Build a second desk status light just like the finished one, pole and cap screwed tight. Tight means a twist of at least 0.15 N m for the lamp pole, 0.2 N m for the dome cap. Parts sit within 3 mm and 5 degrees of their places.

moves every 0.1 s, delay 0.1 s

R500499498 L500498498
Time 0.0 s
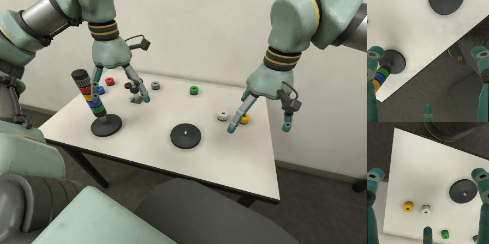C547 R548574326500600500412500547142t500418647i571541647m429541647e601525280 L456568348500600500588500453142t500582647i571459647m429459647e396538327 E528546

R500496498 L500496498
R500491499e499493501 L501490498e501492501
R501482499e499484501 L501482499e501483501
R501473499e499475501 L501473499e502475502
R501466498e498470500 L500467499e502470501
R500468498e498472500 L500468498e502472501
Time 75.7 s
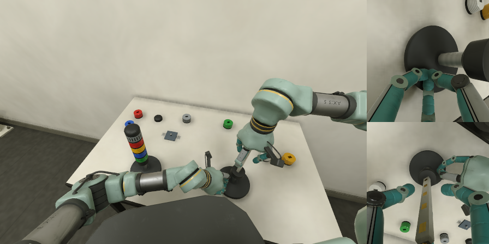C545 R551614319501600500404501528049t500468647i528516646m472516647e620560305 L540656315561576524571435527000t500506646i505498646m495498646e436617290 E490545

R502499500500475500500
R500499500500459500500
R500498499500446500500
R499499499500437500500
R500498499500434499500e500487501
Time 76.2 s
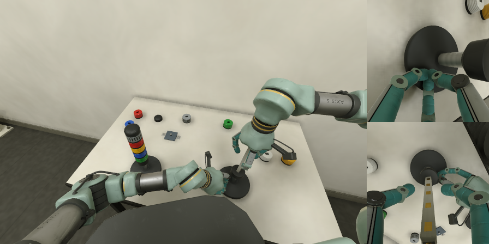C545 R552614319500600501403500477049t500468647i528516646m472516647e620558304 L540656315561576524571435527000t500506646i505498646m495498646e436617290 E490545

R499498499500433499500
R499498499500433499500
R499499499499433500500
R500499499499433500500
R500498499500433500500
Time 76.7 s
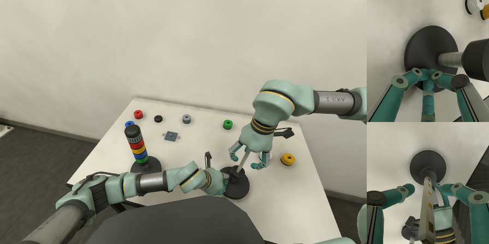C545 R553615319500600500465500406049t500468647i528516646m472516647e620554304 L540657315561576524571435527000t500506646i505498646m495498646e436618290 E490545

R500498499500434500500e499488500
R499499499500434500500
R499499499500433499500
R499499499500433499500
R499499499500433500500
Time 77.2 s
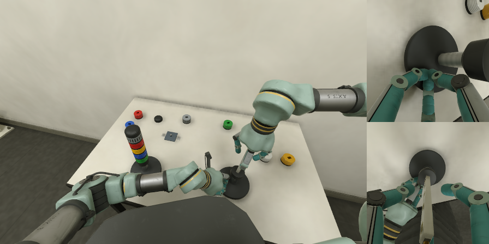C545 R553615319501600500559500419049t500468647i528516646m472516647e620550304 L540657315561576524571435527000t500506646i505498646m495498646e436618290 E490545

R499499499500433500500
R499499499500433500500e498489500
R500499499500433500500
R500499499499434499500
R500498499499434500500
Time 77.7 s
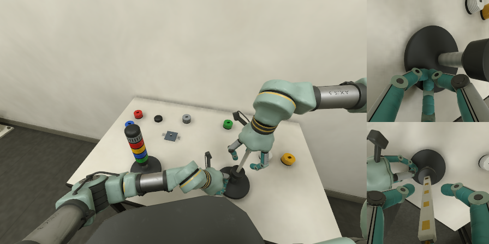C545 R553615320500600501600500506049t500468647i528516646m472516647e620545304 L540656315561576524571435527000t500506646i505498646m495498646e436617290 E490545

R499498499500433500500
R499498499500433500500
R499498499500433500500e497488501
R500499499500433499500
R500499500500435500500
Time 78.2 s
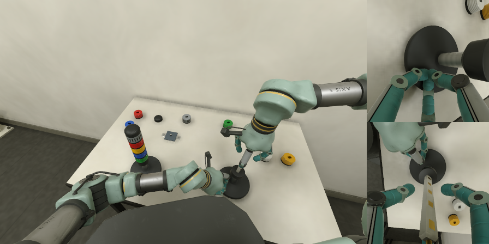C545 R552615320500600500542500591049t500468647i528516646m472516647e619540304 L540656315561576524571435527000t500506646i505498646m495498646e436617290 E490545

R500499500500444500500
R500499500500456500500
R502498502500471499500
R503499503500483499500
R503499503500492500500
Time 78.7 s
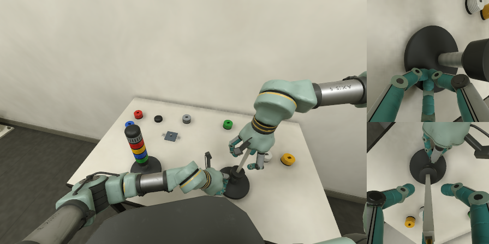C545 R553615320500600501483500598049t500468647i528516646m472516647e619538304 L540657315561576524571435527000t500506646i505498646m495498646e436618290 E490545

hold
hold
hold
Rt500505500i497498500m504498500
R498499498499501499500i496497500
Rt500505500m505497500
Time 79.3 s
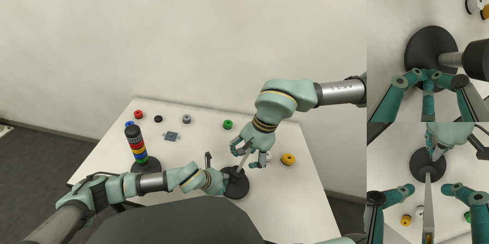C545 R553615321500600500478500598047t500469647i527516646m473516647e619538303 L540657315561576524571435527000t500506646i505498646m495498646e436618290 E490545

Rt500505500i496498500m505497500
Rt500505500i496498500m505497500
Rt500505500i496498500m505497500
Rt500505500i496498500m505497500
Rt500505500i496498500m505497500
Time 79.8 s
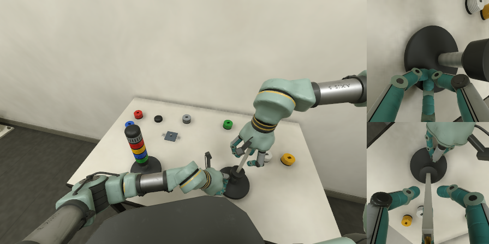C545 R553615321501600499479501598031t500477647i521512646m480511647e619538304 L540657315561576524571435527000t500506646i505498646m495498646e436618290 E490545

Rt500505500i496498500m505497500
Rt500505500i496497500m505497500
Rt500505500i496497500m505497500
Rt500505500i496497500m505497500
Rt500505500i496498500m505497500
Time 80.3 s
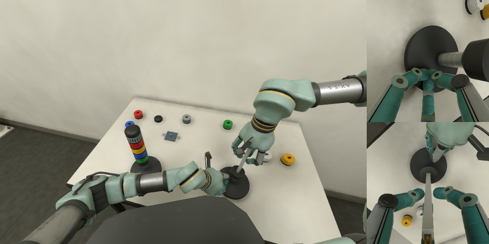C545 R553615321501600500479501598015t500485647i516509647m487507647e619538304 L540657315561576524571435527000t500506646i505498646m495498646e436618290 E490545

Rt500501500i496498500m505497500
R499499499500501500500i499500500m505497500
R500499499500508500500t500503499i498499499m502499499
R500499498500516500500t500516492i484490490m516491489
R500499498500523500500t500525485i473484479m526485477
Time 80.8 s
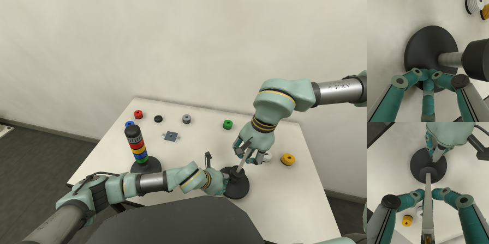C545 R553615321501600499481501598008t500487647i513508647m493504648e619538304 L540657315561576524571435527000t500506646i505498646m495498646e436618290 E490545

R500499498500525500500t500524485i472483478m526484477
R500498498500525500500t500524484i471482476m526483475
R500498498500525500500t500527481i468481472m529482472
R499498498500525500500t500522486i473483479m524484479e501501499
R499498498501525500500m523484479
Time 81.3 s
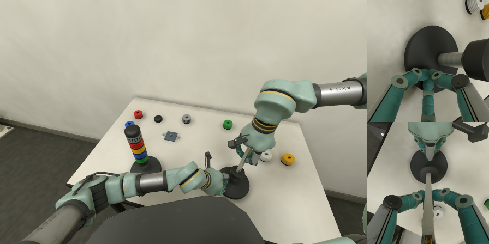C545 R554616320501600499516501599002t500491646i511507646m496504645e619540303 L540657315561576524571435527000t500506646i505498646m495498646e435618290 E490545

R499498498501525500500
R499497498500525500500t500524484i471482476m525483477
R499498498500525500500t500523485i472483477m524484478
R499498498500525500500t500522486i473483479m523484480
R499498498500524500500
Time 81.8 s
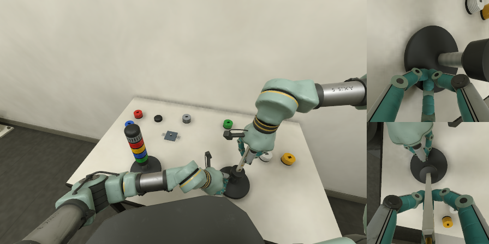C545 R554615320500600499551501586002t500491646i511507646m496503645e620541303 L540656315561576524571435527000t500506646i505498646m495498646e435617290 E490545

R499498498500524500500
R499498498500525500500
R499499498500525500500
R499499498500525500500
R499499498500525500500
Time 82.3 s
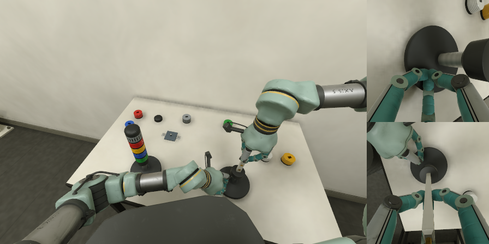C545 R554615319500600499578501562002t500491646i511507646m496503645e621543302 L540656315561576524571435527000t500506646i505498646m495498646e436617290 E490545

R499499498500525500500t500525483i470481474m526483476
R499499498500525500500t500528480i467479470m529481471
R499498498500525500500t500530477i464478465m531480467e500501500
R499498498500525500500
R499498498500525500500
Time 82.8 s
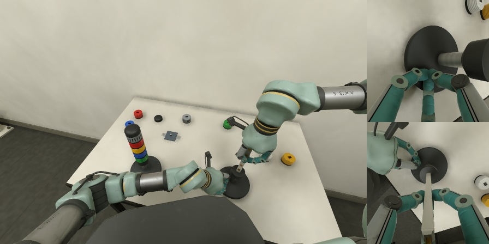C545 R554615318499600499596501529002t500491646i511506646m496503645e621545302 L540656315561576524571435527000t500506646i505498646m495498646e436617290 E490545

R498498499500525500500m530480468
R498498499500525500500
R498498499500525500500
R499498499500525500500
R499498499500525500500
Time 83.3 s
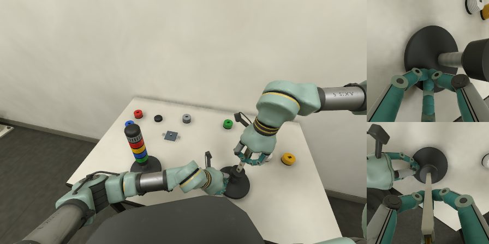C545 R553615318498600499600502492001t500491646i511506646m497503645e621546302 L540656315561576524571435527000t500506646i505498646m495498646e436617290 E490545

R498498499500525500500
R498498499500525500500
R499498499500525500500
R499498500500525500500
R499498500500525500500
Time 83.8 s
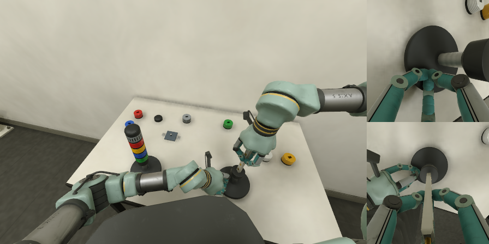C545 R553615317498600500590502457001t500491646i511506646m497503645e621547303 L540656315561576524571435527000t500506646i505498646m495498646e436617290 E490545

R499498500500525500500e498500502
R500498500500525500500
R500498499500523500500t501530478i464478465m529480469
R500498499500516500500
hold
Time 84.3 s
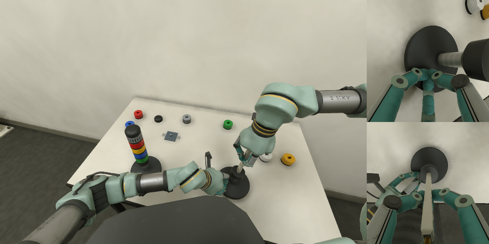C545 R553613318498600501569502428001t500491646i511506645m497503645e623546304 L542654315561576524571435528000t500506646i505498646m495498646e437615289 E490545

R501498499500503499500
hold
Rt501530478i465477465
R501498499500501500500t501530478m529480470
R501498499500507500500t501530478
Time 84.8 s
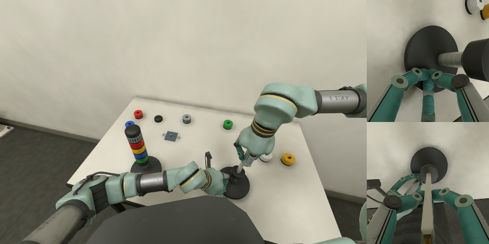C545 R553613317498600501563502423001t500491646i511506645m497503645e622546304 L542654315561576524571435528000t500506646i505498646m495498646e438615289 E490545

R500498499500514500500t501530477
R500498499500520500500t501530477i464477464
R500498500500522500500t501530477
R500498500500522500500t501530477
R500498500499522500500t501530477
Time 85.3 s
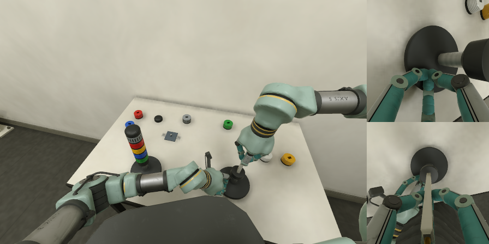C545 R553613318498600501547502412001t500491646i511506645m497502645e622547304 L542654315561576524571435528000t500506646i505498646m495498646e437615289 E490545

R500498499499522500500t501530477
R500498499500522500500t501530477
R500498499500522499500t502530477m529480471
R500497499500522499500t502530477
R500497499500522499500t502530477m528480471
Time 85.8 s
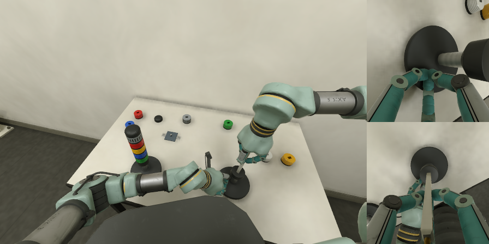C545 R552613318498600502516502401001t500491646i511506645m497502645e622549305 L542654315561576524571435528000t500506646i505498646m495498646e437615289 E490545

R500498499500522500500t502531477
R500498499500522500500t502531477
R500498499500522500500t502531477e500500501
R500498498500522500500t502531477
R501498498499521500500t502531477
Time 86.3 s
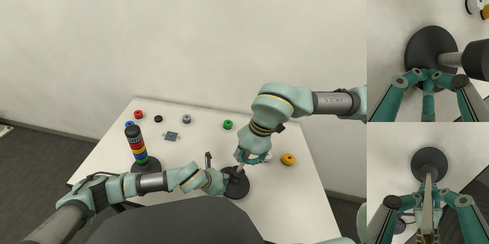C545 R552613318499600502484502401001t500491646i511506645m496502645e621550305 L542654315560576524571435528000t500506646i505498646m495498646e437615289 E490545

R501498498499515500500t502531477i464477463
Rt502531477m528481472
Rt502531477
Rt502531477
R501498497500500499500t502531477
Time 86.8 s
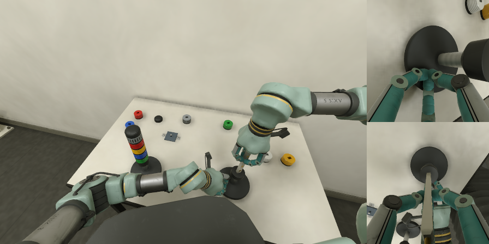C545 R552613319499600502465501406001t500491646i511506645m496502645e621551305 L542654315561576524571435528000t500506646i505498646m495498646e437615289 E490545

Rt502531477
Rt502531477
R501498497499501500500t502531477
R500498497499507500500t502531477m527481473
R500498498499515500500t502531477
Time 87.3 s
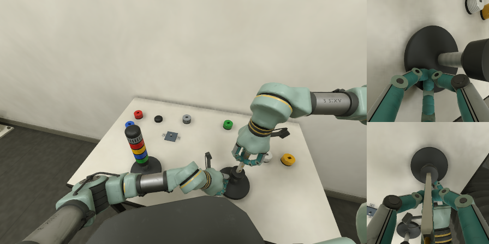C545 R552613319500600502464502407001t500491646i511506645m496502645e621551305 L542654315561576524571435528000t500506646i505498646m495498646e437615289 E490545

R500498499500521499500t502531477
R501498499500524499500t502531477
R501498499500524499500t502531477
R501498499500524500500t502531477
R501498499500524500500t502531477
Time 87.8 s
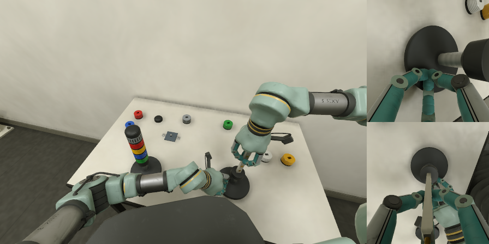C545 R552613319501600502437502422001t500491646i511506645m496502645e620552306 L542654315561576524571435528000t500506646i505498646m495498646e437615289 E490545

R501498499500524500500t502531477
R500498498500524500500t502531477
R500498498499524500500t502531477i464476462m527481474
R500498498499524500500t502531477
R500498498499524499500t502531477e498501502 Le501501500
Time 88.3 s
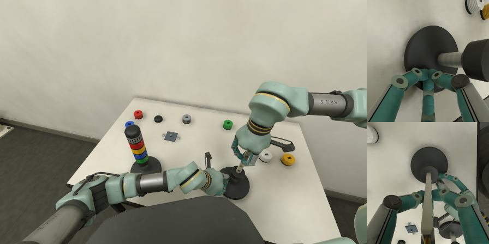C545 R552613320501600502414502449001t500491646i511506645m496502645e620554306 L542654315560576524571435528000t500506646i505498646m495498646e437615289 E490545

R500498498500524499500t502531477
R500498498500524499500t502531477m526481474
R501498498500524500500t502531476
R501498498500524500500t502531477
R501498498500524500500t502531477
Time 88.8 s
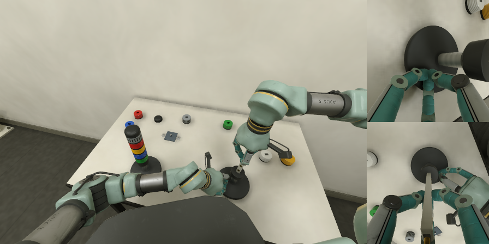C545 R551616320502600502401502483001t500491646i511506645m496502645e618558306 L540657315561576524571435527000t500506646i505498646m495498646e436618290 E490545

R500498498500524500500t502531477m526481475
R500498498500524500500t502531477
R500498498500524500500t502531477
R500498498500524500500t502531477
R500498498500522500500t502531476
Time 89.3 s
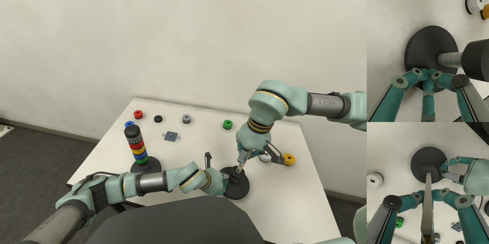C545 R551616321502600501402502519001t500491646i511506645m496502645e618560306 L540657315561576524571435527000t500506646i505498646m495498646e435618290 E490545

R500498497499516500500t502531476i464476461
Rt502531476
Rt502531476
Rt502531477
Rt502531477m525482476
Rt502524483i470480473m520485483
Rt501509495i488492493m507495495
Rt500499500i501500500m499500500
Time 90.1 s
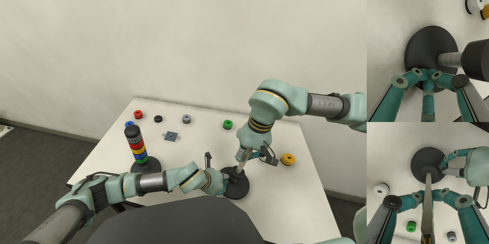C545 R551616321502600500407502537002t500490646i511506645m496502645e619562305 L540657315561576524571435527000t500506646i505498646m495498646e435618290 E490545

Rt500498500i502501500m499501500
Rt500498500i502501500m498501500
Rt500497499i503502499m497502499
Rt500488499i511506500m485509499
Rt500478499i517509501m475514499
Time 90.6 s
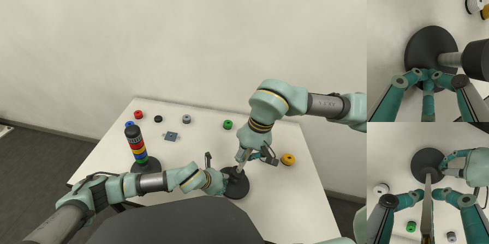C545 R551616321502600500407502536011t500485646i514509645m492505645e619562306 L540657315561576524571435527000t500506646i505498646m495498646e436618290 E490545

Rt500483500i513507501m481511501
Rt500492501i506503501m491505502
Rt500500501i501501500m498501501
R499498497500498500500
R499497495500497501500
R499496493500496502500
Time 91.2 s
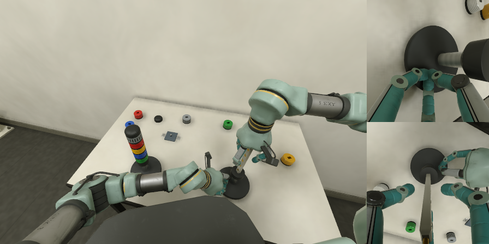C545 R551616321502600500407502536049t500468647i528516647m472516646e619562306 L540657315561576524571435527000t500506646i505498646m495498646e436618290 E490545

R500496494500494502500
R500497495500486501500
R500498497500475500500
R499499498500458500500e502490500
R500499499500445500500
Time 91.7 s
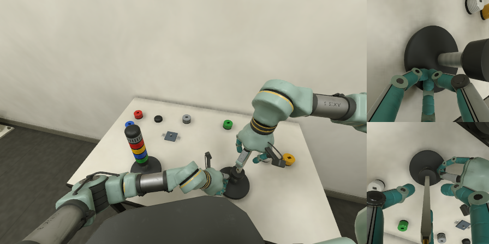C545 R551615319500600500402500521049t500468647i528516646m472516646e620561304 L540657315561576524571435527000t500506646i505498646m495498646e436618290 E490545

R500499499500436500500
R500498499500433500500
R499498499500432500500
R499499499500432500500
R499499499500433500500
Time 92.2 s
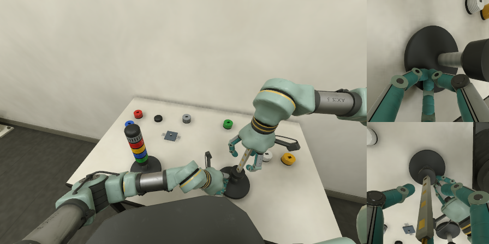C545 R552614318500600500429500429049t500468647i528516646m472516646e620555304 L540656315561576524571435527000t500506646i505498646m495498646e436617290 E490545

R499499499500433500500e498487501
R499499499500433500500
R499498499500432500500
R500499499500432500500
R500499499500432500500
